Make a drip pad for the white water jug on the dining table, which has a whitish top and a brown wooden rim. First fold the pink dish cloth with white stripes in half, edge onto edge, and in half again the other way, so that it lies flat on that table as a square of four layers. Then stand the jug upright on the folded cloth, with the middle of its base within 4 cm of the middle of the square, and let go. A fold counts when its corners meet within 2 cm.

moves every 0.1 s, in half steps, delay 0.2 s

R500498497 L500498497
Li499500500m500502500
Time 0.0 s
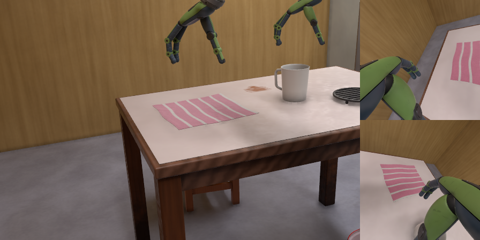C520 R596557575500600500411500546118t515472641i523610644m506610644e680452510 L511553510500600500589500454118t515527641i523390644m506390644e574459419

Li497500500m499521499
Li495500500m498554481
Li493500500m500568457
Lm502551442
hold
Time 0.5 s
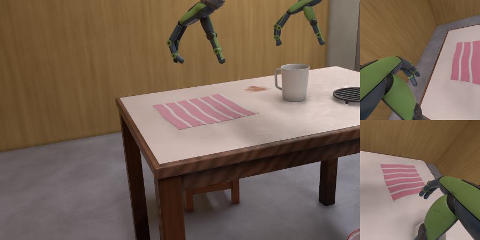C520 R596557575500600500411500546118t515472641i523610644m506610644e679452510 L510553510500600500589500454096t515528641i518390644m504444625e574459419

hold
Lm500501494
hold
Ri499500500m500498500
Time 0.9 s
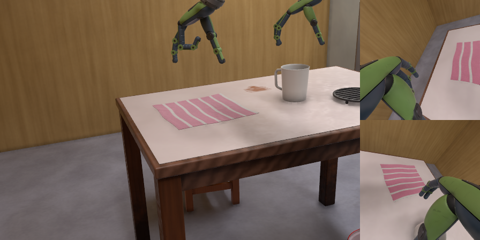C520 R596557575500600500411500546118t515472641i523610644m506610644e679452510 L510553510500600500589500454085t515528641i515390644m507466582e574459419

Ri497500500m499475497
Ri495500500m498441479
Ri493500500m500431451
Rm502452449
Rm502481461
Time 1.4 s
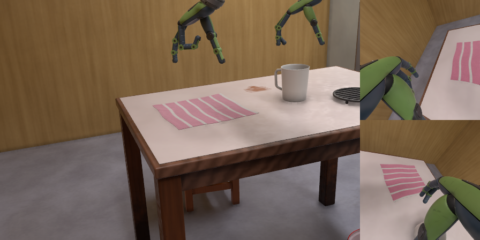C520 R596557575500600500411500546101t515472641i519610644m504566632e679452510 L510553510500600500589500454085t515528641i515390644m506466581e574459419

hold
Rm500499492
hold
Le491500495
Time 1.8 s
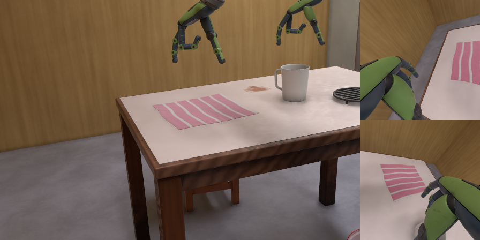C520 R596557575500600500411500546085t515472641i515610644m506533583e679452510 L510553510500600500589500454085t515528641i515390644m506466581e574459419

Le474502487
Le461504480
Le456506476
Le453508476
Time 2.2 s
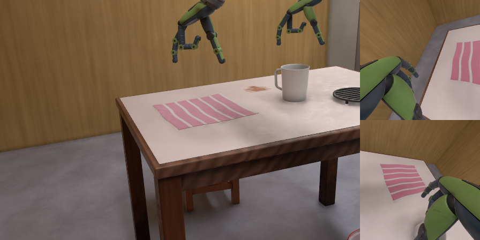C520 R597557575500600500411500546085t515472641i515610644m506533581e679452510 L510553510500600500589500454085t515528641i515390644m506466581e570460417

Le450510476
Le450512476
Le450514476
Le450518479
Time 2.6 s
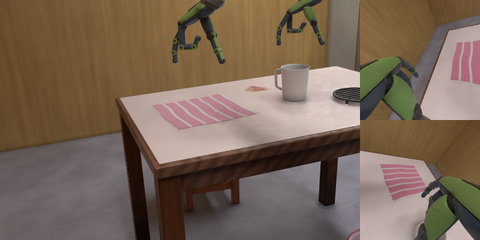C520 R597557575500600500411500546085t515472641i515610644m506533581e679452510 L510553510500600500589500454085t515528641i515390644m506466581e562461413

Le450520479
Le448522480
Le448524480
Le448526480
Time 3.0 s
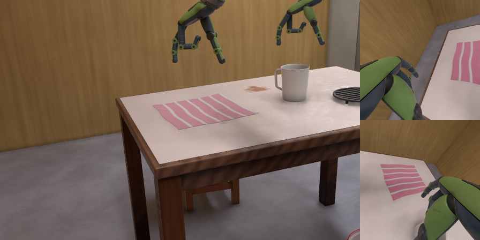C520 R596557575500600500411500546085t515472641i515610644m506533581e680452510 L511553510500600500589500454085t515528641i515390644m506466581e553464409

Le448530483
Le448532483
Le446536484
Le445540485
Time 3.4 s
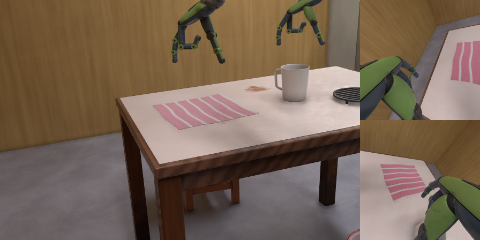C520 R596557575500600500411500546085t515472641i515610644m506533581e680452510 L511553510500600500589500454085t515528641i515390644m506466581e544469405

Le446544487
Le446548487
Le446552489
Le445556492
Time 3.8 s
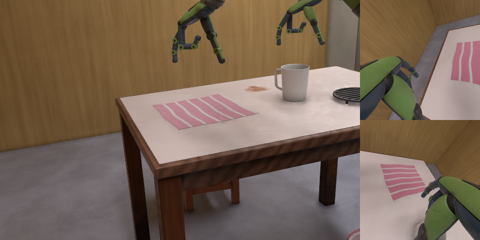C520 R596557575500600500411500546085t515472641i515610644m506533581e680452510 L510553510500600500589500454085t515528641i515390644m506466581e535477403

Le447560494
Le448566495
Le450570498
Le453574502
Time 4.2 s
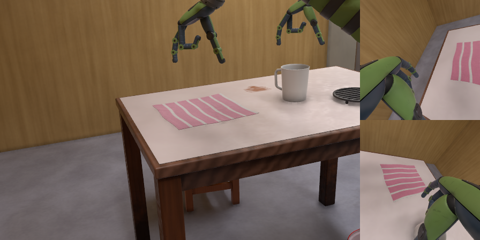C520 R596557575500600500411500546085t515472641i515610644m506533581e680452510 L510553510500600500589500454085t515528641i515390644m506466581e525487401

Le455578505
R496500495503496500500t500505502i500494500 L501504502503496500500t500495502i500506500e466564509
R484508492507490499500t500511502i500489500 L499510508507490499500t500489502i500511500e484536512
R469518486514482499500t500512502i500488500 L498520520512482498500t500488502i500512500e497516515
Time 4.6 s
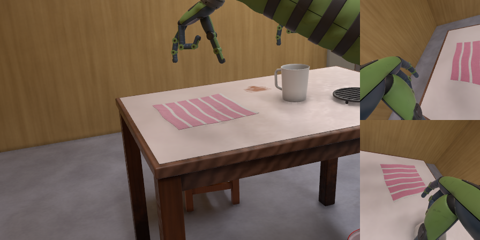C520 R596557575500600500411500546084t515472641i515610644m506533581e680452510 L510553510500600500589500454085t515528641i515390644m506466581e517500402

R452528482519474498500t500509503i500488500 L495530529517476499500t500491503i500512500
R445534479522468498500t500509501i500488500 L493536536522470498500t500491501i500512500
R443534479524466499500t500509500i500488500 L494538538522470498500t500491500i500512500
R449532481522468498500t500505498i500488500 L495534535522472498500t500495498i500512500
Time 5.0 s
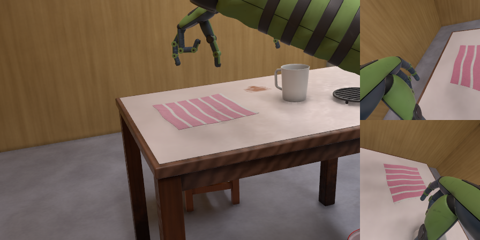C520 R590561573501600508406498535065t515484645i515595644m506533581e675452513 L510557514500600508593502465065t515516645i515405644m506466581e517503405

R461524483517476499500t500503499i500488500 L497528525517478499500t500497499i500512500
R472516487513482500500t500501497i500488500 L496520518513482500500t500499497i500512500
R477512487511486501500t500507499i500495500 L500516516510486500500t500493499i500505500
R479512489510486500500t500509501i500495500 L500514516510488500500t500491501i500505500
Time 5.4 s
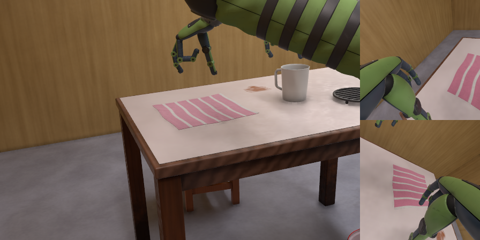C520 R581566571499598520402495517051t515490644i515579644m506533581e668452516 L508563521499598520598504481051t515510644i515421644m506466581e517506410

R477512490512486498500t500512502 L498514514510488500500t500488502
R477512490512484498500t500512502 L498516514510486500500t500488502
R477514490510484500500t500501501i500498500 L498516514510486500500t500499501i500502500e499522518
R477514490510484500500t500509502i501490498m500500498 L497516515510486500500t500491502i501510498m500501498
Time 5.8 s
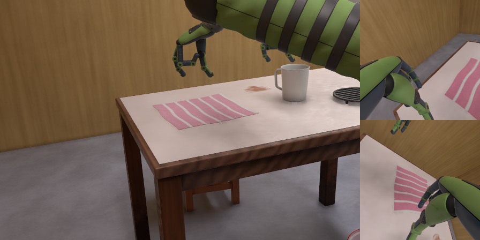C520 R577569570498596526400495508037t516501645i515573644m506533581e663452517 L508566525498597525599505489037t516499645i515427644m506466581e517508412

R477514490511484501500t499503500i500501500m501500500e465500507 L497514515510486500500t499497500i500499500m500501500
R476514489511484501500i500503500e461498503 L498514514510486500500i500497500
R480512491511486501500t499502499m500499501e459498497 L500514513509486498500t499498499
R481512492512486498500t499503500m500499500e457498494 L499514511510486500500t499497500
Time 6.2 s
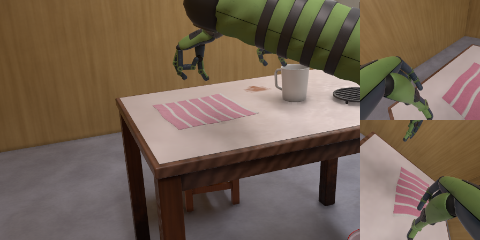C520 R573572569495595532400496498030t516507646i516569643m507534581e658452519 L507569528496595531600505498030t516493646i516431643m506466580e517512416

R484514492509486498500e446496484 L499512511510486500500
R485514491509486498500e431492471 L500512510510486500500
R484512492512484498500e405492448 L499512511512484498500
R481512492516482500500e372494423 L498516514514482499500
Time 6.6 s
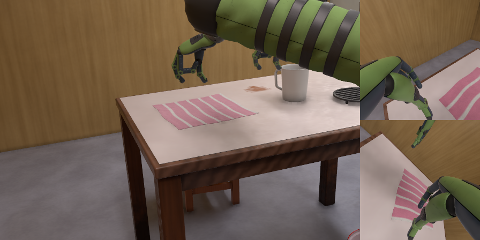C520 R569575568493593537401496489031t516508646i515573644m507535581e649452516 L507572531493593536600504507031t516492646i515427644m506466580e518514418

R480512491517478499500e339506400 L500520516516478498500
R481514492517478499500e325524389 L500522516517476499500
R483512495517478499500e323546390 L498520514517478499500
R486514496517480499500e328566396 L500520513514478499500e503530520
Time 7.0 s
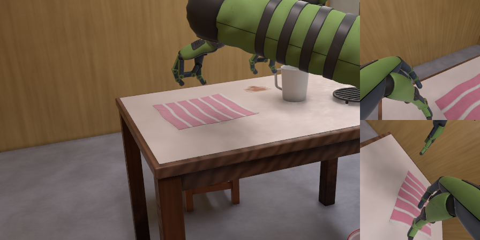C520 R565577567488589543403498477031t516508646i515573644m507535581e624452501 L506575534490590542598502519031t516492646i515427644m506466580e518518422

R485516494514480499500e336586403 L500518513514480499500e502536522
R479524493513484500500e341606412 L499526518514482499500e503540523
R475530494513488500500e355620423 L497534522514486502500e507540525
R472538497512492503500e374624437 L497542528514486502500
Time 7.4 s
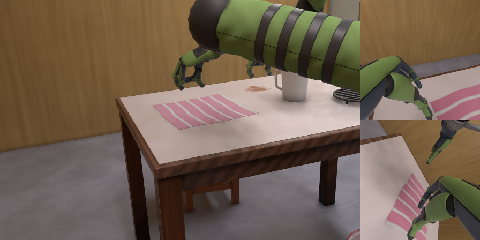C520 R562580567483585550406502465031t516508646i515573644m507535581e595466483 L506579538485586549595499532031t516492646i515427644m506466580e519523425

R469552499512494503500e382640448 L496556534515490503500
R466570502514496504500e392654458 L493574539514496504500
R468582505514498504500e406660465 L491584537514498504500
R475584510513500507500e423654474 L492584532512500506500
